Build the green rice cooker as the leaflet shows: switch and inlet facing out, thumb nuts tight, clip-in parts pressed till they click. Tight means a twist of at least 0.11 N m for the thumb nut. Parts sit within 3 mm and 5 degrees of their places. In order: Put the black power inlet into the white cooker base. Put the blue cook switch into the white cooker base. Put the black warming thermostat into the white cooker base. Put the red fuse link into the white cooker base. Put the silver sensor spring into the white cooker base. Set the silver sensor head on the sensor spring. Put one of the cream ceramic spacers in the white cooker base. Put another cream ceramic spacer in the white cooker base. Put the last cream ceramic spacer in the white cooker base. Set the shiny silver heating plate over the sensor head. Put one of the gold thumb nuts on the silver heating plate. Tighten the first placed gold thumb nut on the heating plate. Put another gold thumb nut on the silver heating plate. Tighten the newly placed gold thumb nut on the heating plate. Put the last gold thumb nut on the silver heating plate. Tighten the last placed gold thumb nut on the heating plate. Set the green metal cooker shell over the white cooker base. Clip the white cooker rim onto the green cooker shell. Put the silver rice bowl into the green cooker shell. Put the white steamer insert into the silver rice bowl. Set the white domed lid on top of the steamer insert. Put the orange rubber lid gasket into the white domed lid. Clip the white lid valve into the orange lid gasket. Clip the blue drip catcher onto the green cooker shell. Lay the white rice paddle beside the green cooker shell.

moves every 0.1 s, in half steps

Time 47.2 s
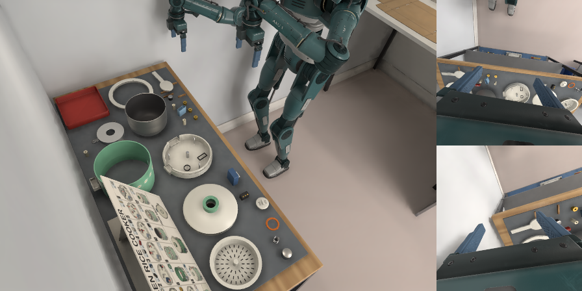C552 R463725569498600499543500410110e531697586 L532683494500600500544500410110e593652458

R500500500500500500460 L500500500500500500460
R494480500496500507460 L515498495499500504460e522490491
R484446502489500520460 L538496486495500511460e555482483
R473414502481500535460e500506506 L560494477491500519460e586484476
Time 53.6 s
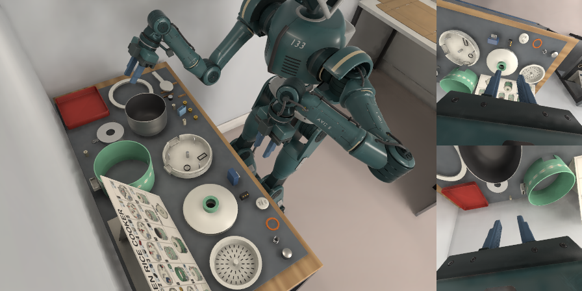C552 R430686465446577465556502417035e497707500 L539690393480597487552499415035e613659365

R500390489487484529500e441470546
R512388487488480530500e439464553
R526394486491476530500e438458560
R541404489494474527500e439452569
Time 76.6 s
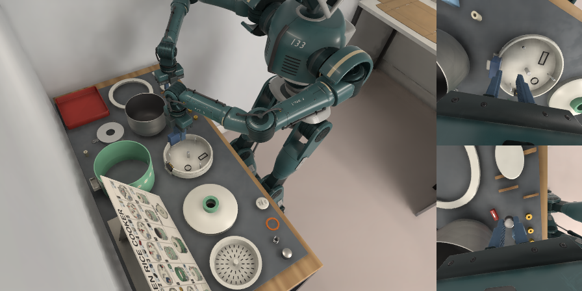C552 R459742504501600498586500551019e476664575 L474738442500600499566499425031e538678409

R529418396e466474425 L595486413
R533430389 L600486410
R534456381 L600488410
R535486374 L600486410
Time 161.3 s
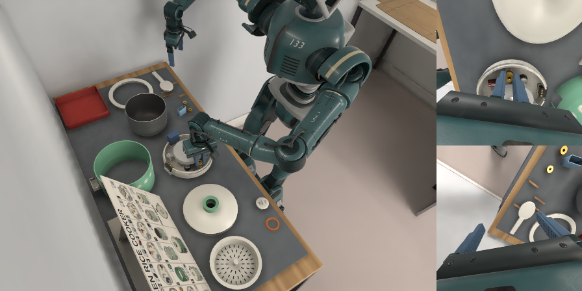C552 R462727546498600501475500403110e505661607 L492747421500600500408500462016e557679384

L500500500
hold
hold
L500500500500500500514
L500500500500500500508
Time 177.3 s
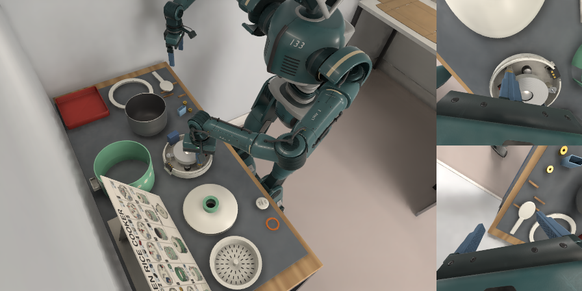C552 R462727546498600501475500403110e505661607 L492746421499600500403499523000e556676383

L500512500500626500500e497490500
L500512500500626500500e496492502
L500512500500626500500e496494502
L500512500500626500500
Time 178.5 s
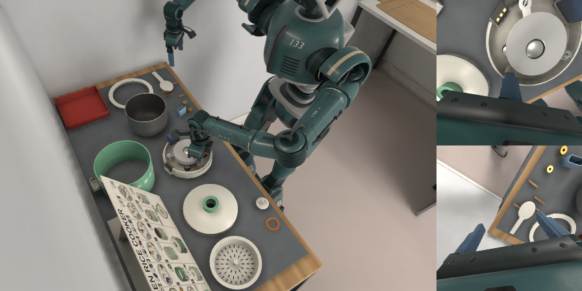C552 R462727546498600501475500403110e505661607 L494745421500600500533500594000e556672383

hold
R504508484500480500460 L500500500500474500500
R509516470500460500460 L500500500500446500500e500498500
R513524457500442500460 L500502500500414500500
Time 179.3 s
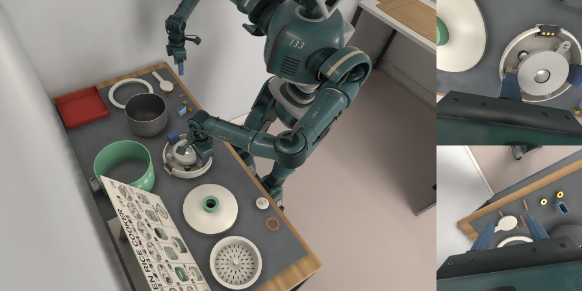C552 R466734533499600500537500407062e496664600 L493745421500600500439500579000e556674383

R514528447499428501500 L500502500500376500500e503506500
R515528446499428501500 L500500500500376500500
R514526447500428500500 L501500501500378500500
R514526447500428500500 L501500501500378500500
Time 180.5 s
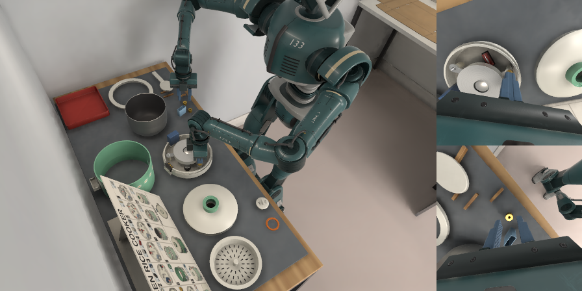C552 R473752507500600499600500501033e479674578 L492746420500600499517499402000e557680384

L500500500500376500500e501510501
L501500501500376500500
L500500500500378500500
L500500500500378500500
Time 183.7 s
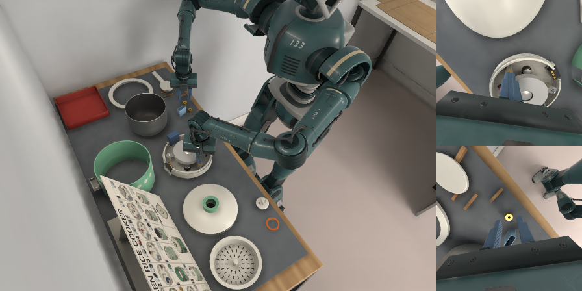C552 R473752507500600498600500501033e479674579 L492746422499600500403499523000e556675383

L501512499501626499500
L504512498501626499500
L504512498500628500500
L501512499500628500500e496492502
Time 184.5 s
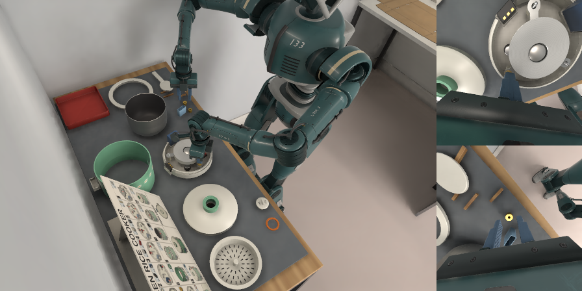C552 R473752507500600498600500501033e479674579 L494746421500600501526499597000e555672383

L500500497
L500498497
L500498497500502500500
hold
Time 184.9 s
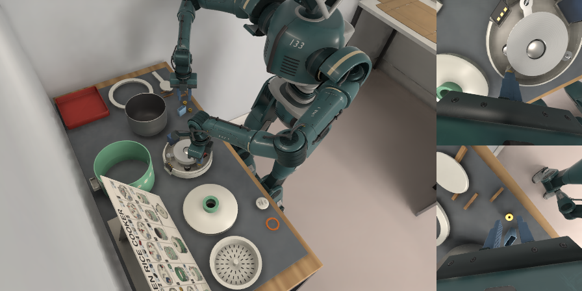C552 R473752507500600498600500501033e479674579 L494746421500600501533499595000e555672383

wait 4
R500500497
hold
hold
hold
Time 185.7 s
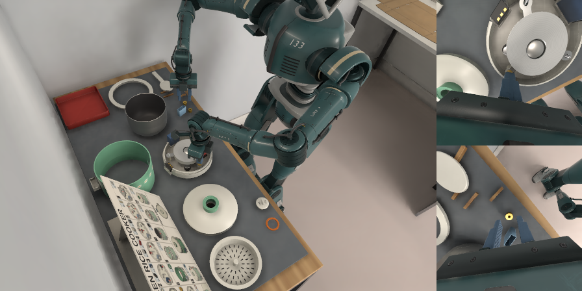C552 R473752507500600499600500501033e479674578 L494746420500600501533499594000e555672383

L500500500500476500500
L500500500500448500500
L500500500500416500500e500500500
L500500500500392500500
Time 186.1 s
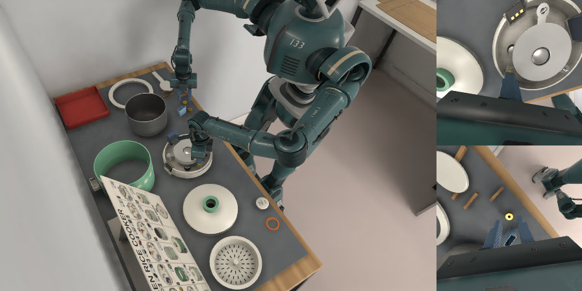C552 R473752507500600498600500501033e478674578 L494746421500600501500499600000e555672383

L500500500500380500500
L500502500500378500500
L500502500500378500500e500502500
L500500500500378500500
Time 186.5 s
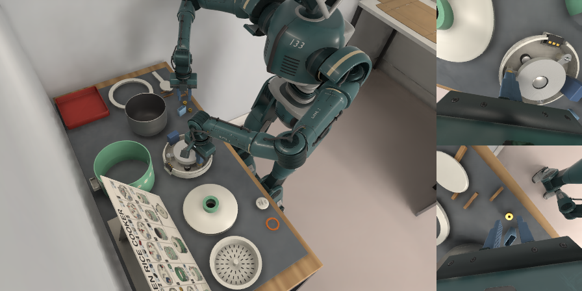C552 R473752507500600498600500501033e478674578 L493746421500600501424499564000e556674383

L500498500500380500500
L501500501499380499500
L500500500500378500500
L500502500500378500500e503506500
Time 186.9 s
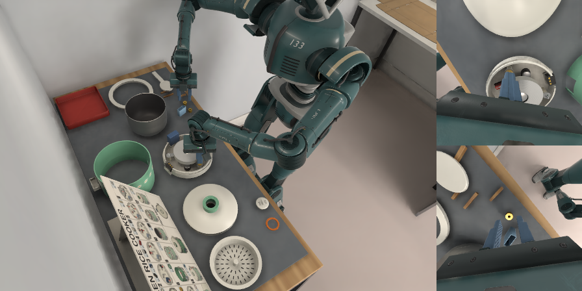C552 R473752507500600498600500501033e479674578 L492746421499600500401499483000e556676383

L500500500500378500500
L499500501500382500500
L499500501500402500500
L500500500500428500500
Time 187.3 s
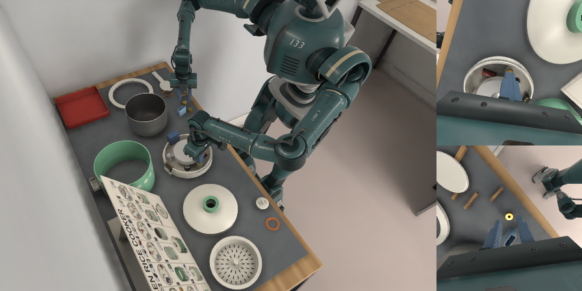C552 R473752507500600498600500501033e478674578 L492746420500600500444499417000e557677383

L500500500500462500500e501498499
L500500500500486500500
L500500500
hold
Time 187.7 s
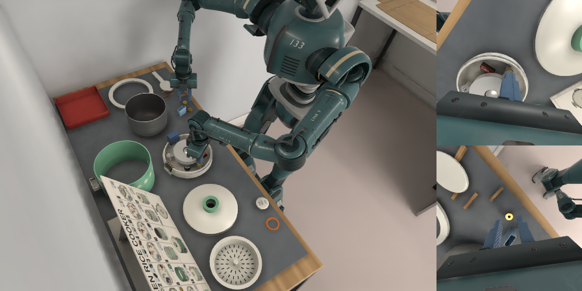C552 R473752507500600498600500501033e478674578 L492746420500600499460499408000e557677383

hold
hold
L500500500500500500525
hold
hold
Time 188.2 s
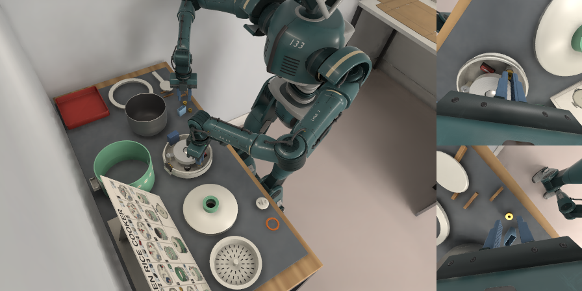C552 R473752507500600498600500501033e478674578 L492746420500600499460499408013e557677383

hold
hold
hold
L500504500
L500514500
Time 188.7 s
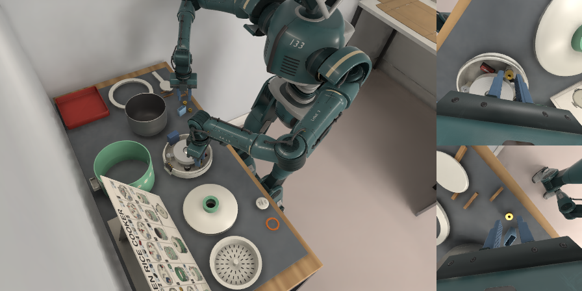C552 R473752507500600498600500501033e478674578 L492746420500600499460499408025e557677383

L500516500501502499500
hold
L500502500500500500500
hold
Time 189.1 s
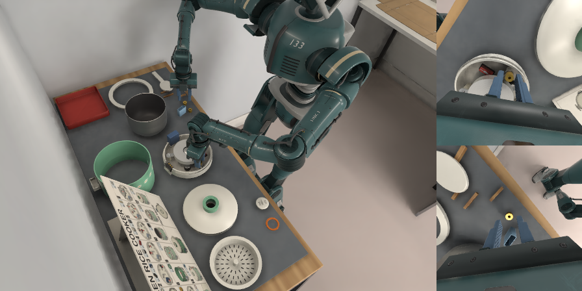C552 R473752507500600498600500501033e478674578 L492748420500600500459500409025e557678384

hold
L500500500500500500489
hold
hold
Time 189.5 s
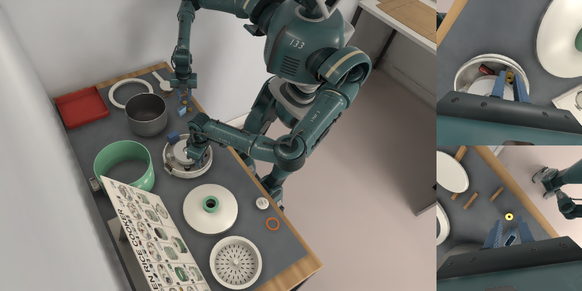C552 R473752507500600498600500501033e478674578 L492748420500600500459500409017e557678384

hold
R500506503 L500500500500516500500
R502518504497500500500 L500500500500546500496
R502530504 L500500500500570500500
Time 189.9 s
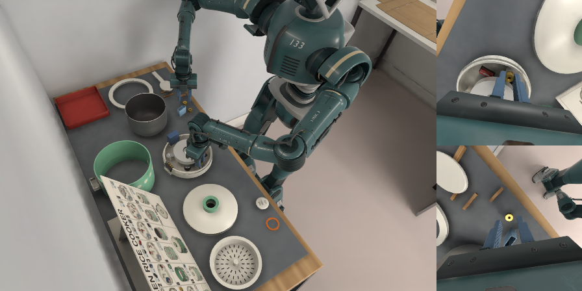C552 R473753507500600498600500501033e479674579 L492748420500600500446500416017e557678384

R500534503 L500500500500576500500
R500528500 L500500500500578500500e499488499
L500500500500578500500
L500500500500562500500
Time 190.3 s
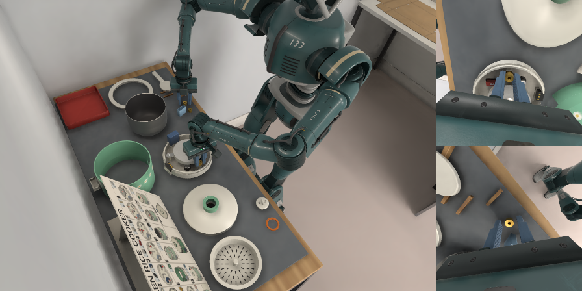C552 R473759507500600497600500501033e479676578 L492748421500600500410500456018e556677384

L500500500500532500505
hold
hold
hold
hold
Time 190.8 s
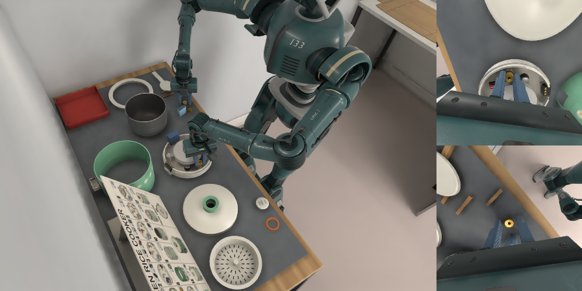C552 R473759507500600497600500501033e479676578 L492748421500600500405500469017e556676384

L500500500500500500514
L500500500500500500505
hold
hold
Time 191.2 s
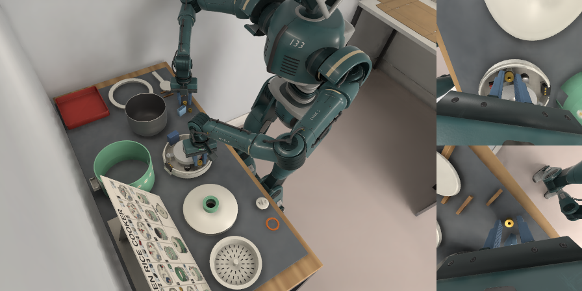C552 R473759507500600497600500501033e479676578 L492748421500600500405500469022e556676384

L500500500500484500500
L500500500500454500500
L500500500500430500500
L501500499500422500500e501502499
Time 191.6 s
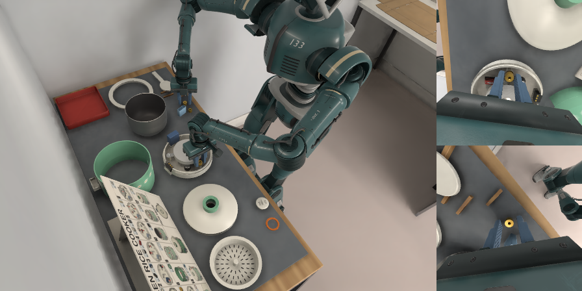C552 R473759507500600497600500501033e479676578 L492748421500600500421500438022e556678384

L501500499500422500500
L500498500500424500500
R500500500 L499500501500440500500
L500500500500470500500
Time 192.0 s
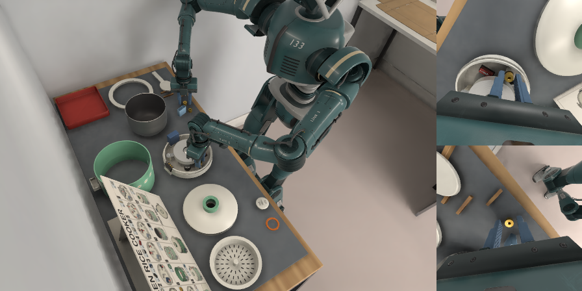C552 R473759507500600497600500501033e479676578 L492748420500600500458500409022e557678384

L500500500500492500500
hold
hold
L500500500500500500492
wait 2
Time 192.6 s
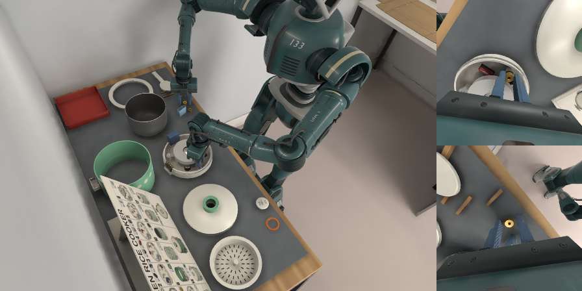C552 R473759507500600497600500501033e479676578 L492748420500600500459500409018e557679384

hold
L500500500500516500500
L500500500500546500495
L500500500500570500500
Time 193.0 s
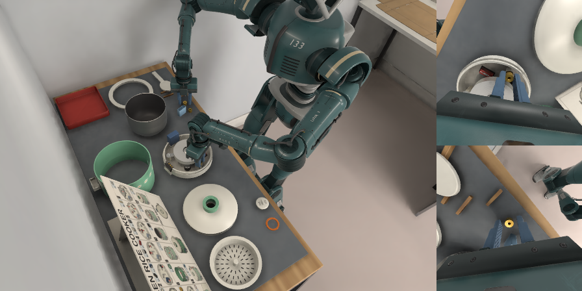C552 R473759507500600497600500501033e479677578 L492748420500600500447500415017e557678384

L500500500500578500500e499488499
L500500500500578500500
L499500501500578500500
L500500500500562500500
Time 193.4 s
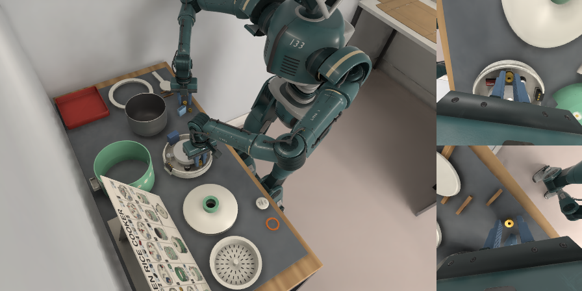C552 R473759507500600497600500501033e479676578 L492748421500600500410500456017e556677384

L500500500500532500500
hold
hold
L500500500500520500500
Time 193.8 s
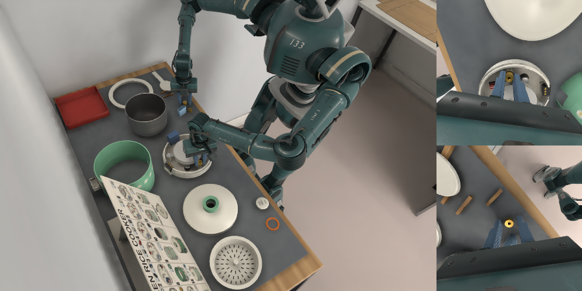C552 R473759507500600497600500501033e479676578 L492748421500600500405500469017e556677384

L500500500500536500500
L500500500500528500500
hold
L500500500500502500500
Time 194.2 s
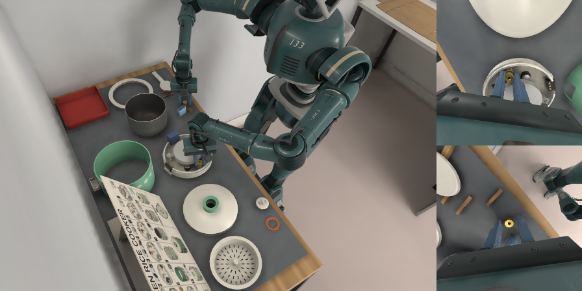C552 R473759507500600497600500501033e479676578 L492748421500600500401500486017e556677384

hold
hold
L500500500500500500514
L500500500500500500505
hold
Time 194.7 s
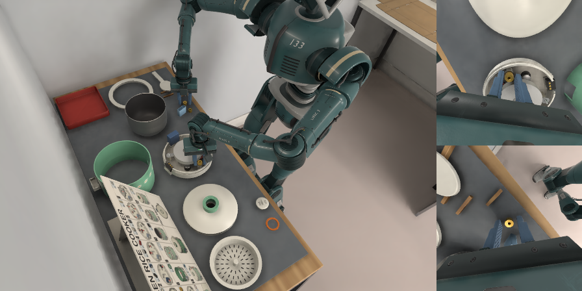C552 R473759507500600497600500501033e479676578 L492748421500600500401500486022e556676384

hold
L500500500500494500500
L500500500500462500500e501496499
L500500500500428500500
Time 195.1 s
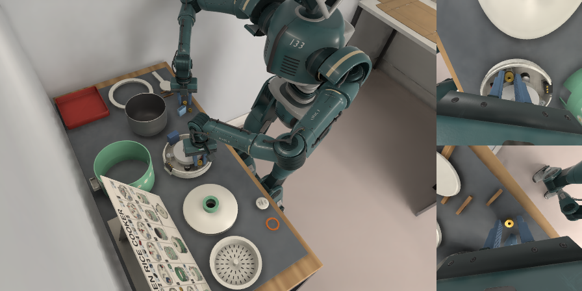C552 R473759507500600497600500501033e479676578 L492748421500600500405500469022e556676384

L500500500500410500500
L500500500500406500500
L500500500500406500500e503506500
L500500500500412500500
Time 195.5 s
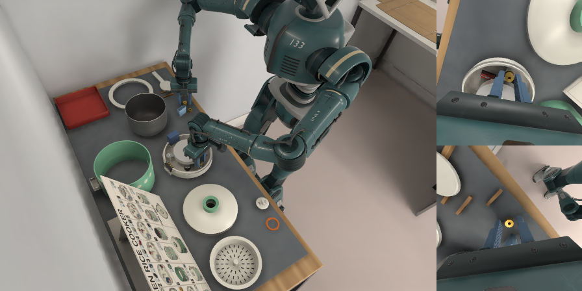C552 R473759507500600497600500501033e479676578 L492748420500600500444500417022e557678384

L499500499500444500500
L500500500500478500500
L500500500
hold
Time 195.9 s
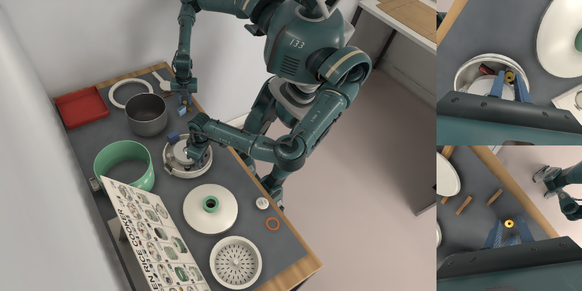C552 R473759507500600497600500501033e479676578 L492748420500600500459499409022e557678384

L501500499500502500492
hold
L500500500500500500500
hold
L500500500500504500500
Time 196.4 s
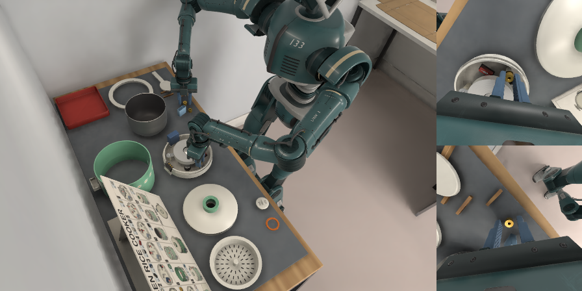C552 R473759507500600497600500501033e479676578 L492748420500600500459500409017e557679384

L500500500500532500495
L500500500500560500500
L500500500500574500500
L499500501500578500500e494486500
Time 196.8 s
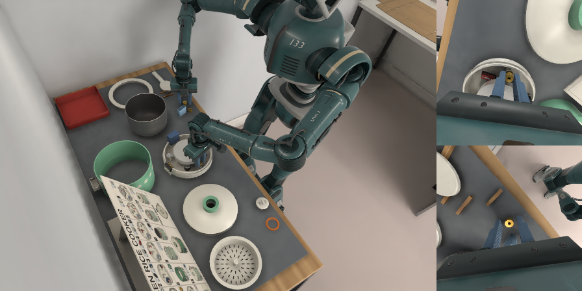C552 R473759507500600497600500501033e479676578 L492748420500600500430500428017e557678384

L499500501500578500500
L500500500500572500500
L500500500500548500500
hold
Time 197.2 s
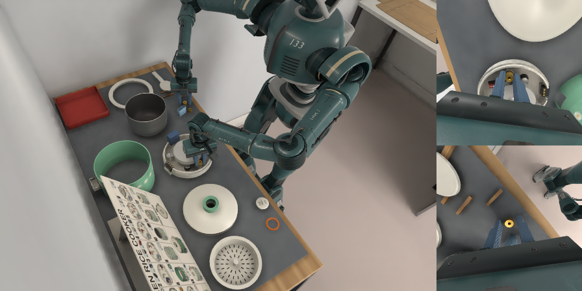C552 R473759507500600497600500501033e479676578 L492748421500600500405500468017e556676384

hold
hold
L499500499500500500490
hold
hold
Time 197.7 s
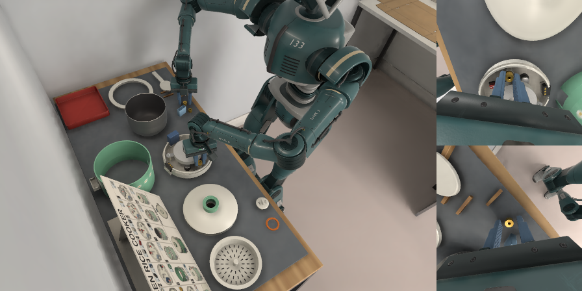C552 R473759507500600497600500501033e479676578 L492748421500600500405500469017e556676384

hold
L500500500500518500500
L500500500500546500500
L500500500500552500500
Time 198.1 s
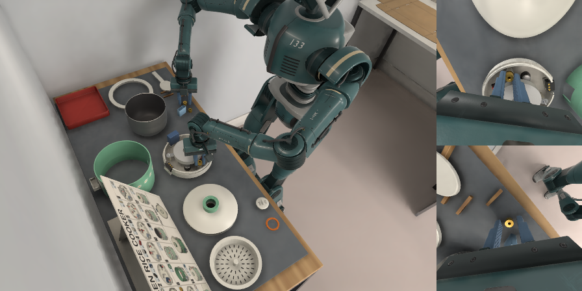C552 R473759507500600497600500501033e479676578 L492748421500600500401500489017e556676384

L500500500500532500500
hold
hold
L500500500500532500500
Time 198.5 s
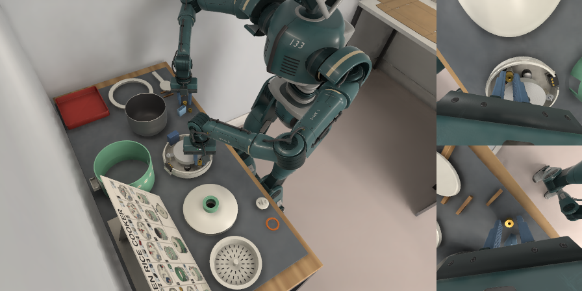C552 R473759507500600497600500501033e479676578 L492748421500600500400500499016e556676384

L500500500500560500500
L500500500500548500500
L500500500
hold
